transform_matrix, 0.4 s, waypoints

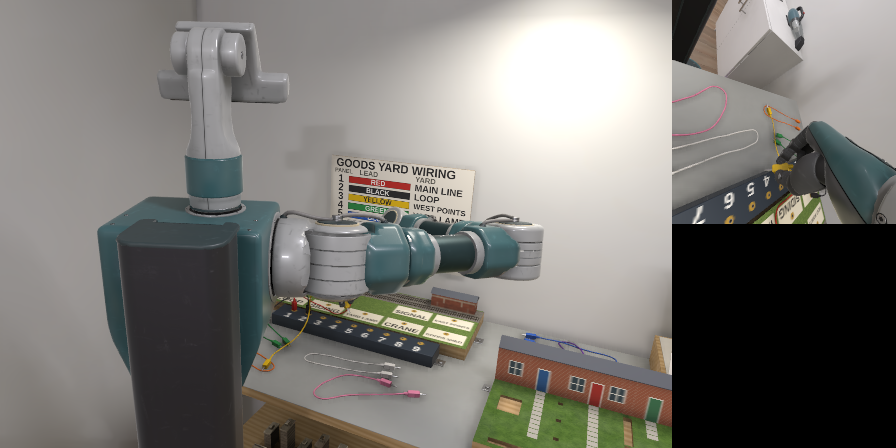R 497 -176 134, 27 12 -95, -37 93 1, 0, tips 11 36 125, 17 56 127, 7 45 63, -10 43 56, -22 41 51. Camera -616 -199 675, 95 4 -30, 5 -100 2
matrix: -0.887 -0.372 0.274 0.497 -0.353 0.928 0.115 -0.176 -0.297 0.005 -0.955 0.134; gripper: 0.000; thumb: 0.011 0.036 0.125; index: 0.017 0.056 0.127; middle: 0.007 0.045 0.063; ring: -0.010 0.043 0.056; little: -0.022 0.041 0.051

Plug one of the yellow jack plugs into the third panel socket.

matrix: -0.740 -0.363 0.566 0.570 -0.289 0.932 0.219 -0.130 -0.607 -0.001 -0.795 0.119; thumb: 0.020 0.060 0.116; index: 0.021 0.031 0.115; middle: 0.007 0.044 0.063; ring: -0.010 0.042 0.056; little: -0.021 0.041 0.052
